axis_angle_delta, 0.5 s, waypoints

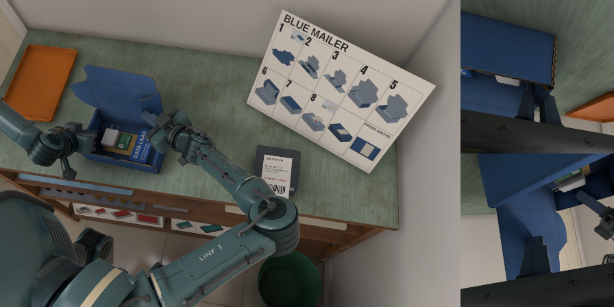R 484 26 126, 23 91 -34, -97 25 -1, 0. L 396 179 47, 60 15 -79, -24 97 0, 9. Base. Camera 146 -380 984, 36 17 -92, 44 -90 1

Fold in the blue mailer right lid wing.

right position: -1.2 -0.3 -0.1; rotation: -0.07 0.01 1.00 0.3
left position: 0.0 -0.1 -0.3; rotation: -0.38 0.45 -0.81 0.5; gripper: 0.0
base: 0.0 0.0 0.0
